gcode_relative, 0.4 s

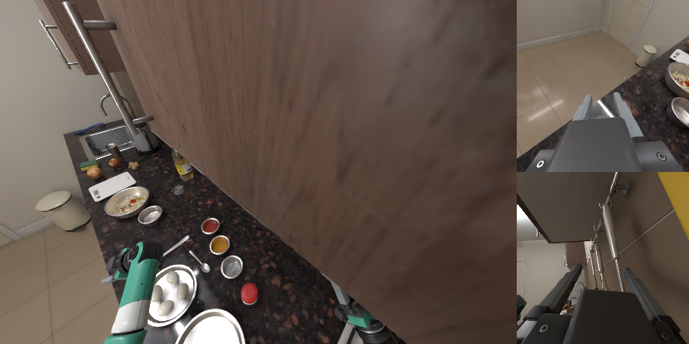R 542 -46 342, 53 67 52, 85 -46 -27, 80. L 248 584 149, -34 72 -61, 79 56 23, 40. Base. Camera 276 39 772, 68 35 -64, 46 -89 0

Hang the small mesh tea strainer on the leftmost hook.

T1 G91 G1 X-32.9 Y-9.9 Z9.1 A-0.1 B-0.3 C-12.8 S79.8
